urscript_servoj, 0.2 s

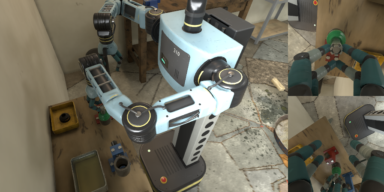R joints 88 78 -76 143 -81 97 95, 309 -238 226, 0 1 -100, -87 50 1, 56, tips 19 -36 131, 19 36 131, -19 37 131, -19 -36 131. L joints 80 3 -84 86 -100 95 92, 414 -76 156, 0 0 -100, 98 18 0, 18, tips 19 17 130, 19 -17 130, -19 -5 127, -19 6 127. Torso joints 732. Base. Camera 457 494 778, -28 -63 -72, -91 41 0
servoj([1.5289, 1.3636, -1.3272, 2.4880, -1.4120, 1.6970, 1.6530]) # right
rq_move(128) # right
set_thumb([0.019, -0.036, 0.131]) # right
set_index([0.019, 0.036, 0.131]) # right
set_middle([-0.019, 0.037, 0.131]) # right
set_ring([-0.019, -0.036, 0.131]) # right
servoj([1.4041, 0.0474, -1.4665, 1.4954, -1.7470, 1.6531, 1.6079]) # left
rq_move(214) # left
set_thumb([0.019, 0.017, 0.130]) # left
set_index([0.019, -0.017, 0.130]) # left
set_middle([-0.019, -0.005, 0.127]) # left
set_ring([-0.019, 0.006, 0.127]) # left
set_torso([0.732])
set_base([0.000, 0.000, 0.0000])

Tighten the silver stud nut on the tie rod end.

servoj([1.5287, 1.3667, -1.3270, 2.4897, -1.4119, 1.6962, 1.6516]) # right
rq_move(127) # right
set_middle([-0.019, 0.036, 0.131]) # right
servoj([1.4196, 0.0513, -1.4820, 1.5246, -1.7283, 1.6451, 1.2615]) # left
rq_move(249) # left
set_thumb([0.019, 0.002, 0.124]) # left
set_index([0.019, 0.008, 0.118]) # left
set_middle([-0.019, 0.008, 0.120]) # left
set_ring([-0.019, -0.008, 0.120]) # left
set_base([0.000, 0.000, -0.0001])
